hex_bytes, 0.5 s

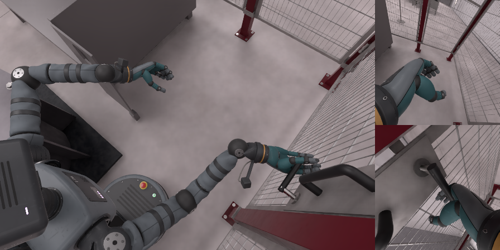R 338 652 109, 85 -52 -10, 49 85 -21, 50, tips 15 13 124, 19 73 122, 4 83 124, -13 81 121, -28 83 109. L -117 721 440, 74 57 -36, -37 -9 -92, 52, tips 15 -13 124, 21 -80 125, 4 -80 126, -12 -81 122, -28 -83 110. Camera 1576, -5 94 35, 100 5 0

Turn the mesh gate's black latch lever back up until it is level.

6007DA5317F98087FC53A80080080081D7E180F7FC7C480980080080080080080081A7FF81D7F97FB805760800800800800800800800800800800800800800800800
